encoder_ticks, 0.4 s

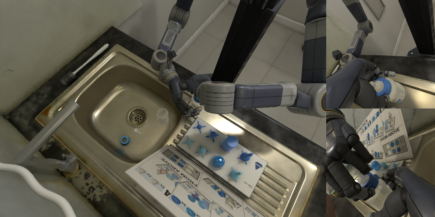R joints 35 18 -59 81 90 -52 1, 444 81 212, -36 90 -25, 93 37 0, 76, tips 15 1 124, 21 92 126, 4 93 125, -12 94 122, -28 92 108. L joints 26 63 -63 75 94 -104 -82, 443 79 259, 0 0 -100, 64 76 0, 35, tips 14 -21 124, 23 -70 125, 6 -72 125, -10 -43 56, -22 -41 51. Torso joints 636. Base. Camera 748 197 835, -28 -30 -91, -66 75 -4
2446,2248,1382,2974,3068,1452,2057,76,15,1,124,21,92,126,4,93,125,-12,94,122,-28,92,108,2348,2770,1328,2905,3122,864,1112,35,14,-21,124,23,-70,125,6,-72,125,-10,-43,56,-22,-41,51,636,0,0,2048

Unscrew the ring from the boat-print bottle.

2449,2245,1382,2976,3067,1449,2055,54,15,21,124,21,82,126,4,86,125,-12,88,122,-28,90,109,2349,2757,1322,2899,3110,871,1099,20,16,-46,117,21,-57,121,6,-58,121,-10,-43,56,-21,-41,51,636,0,0,2048
